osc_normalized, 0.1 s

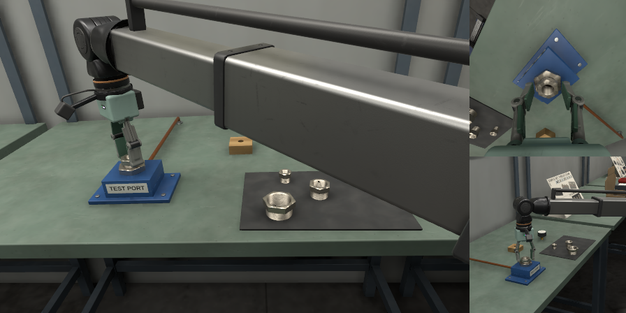R 715 -586 85, 0 0 -100, 71 -70 0, 51. Base. Camera 443 -16 354, 8 -89 -44, -100 -6 -6

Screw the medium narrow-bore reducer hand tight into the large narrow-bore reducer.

[0.000, 0.000, 0.000, 0.000, 0.000, 0.350, -0.06, 0.000, 0.000, 0.000]
